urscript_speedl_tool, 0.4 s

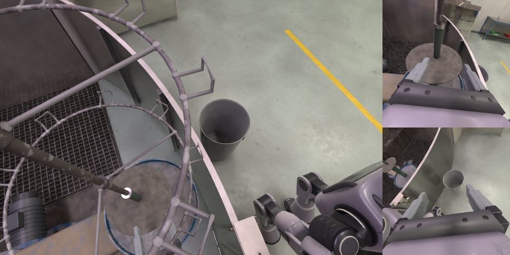R 657 414 421, -71 65 27, 46 13 88, 94. L -114 608 -3, -35 34 87, 93 0 37, 80. Camera 1680, -2 90 44, 100 2 0

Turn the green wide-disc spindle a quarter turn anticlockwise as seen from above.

speedl(in_tool([0.000, 0.000, 0.000, 0.00, 0.00, 0.00]), a=5) # right
rq_move(0) # right
speedl(in_tool([-0.004, -0.044, -0.017, 0.01, 0.00, 0.02]), a=5) # left
rq_move(38) # left
